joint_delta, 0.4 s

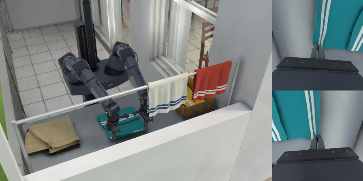R joints -10 71 -3 55 -20 59 110, 629 -97 857, 0 0 -100, 100 1 0, 4. L joints -22 74 -37 57 18 57 -91, 629 125 856, 1 0 -100, -100 0 -1, 3. Torso joints 567. Base. Camera 1794 -497 2143, -72 34 -60, 43 90 0

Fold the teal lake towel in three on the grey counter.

R479441490588494461525498 L467446495583494461498499 B500500500
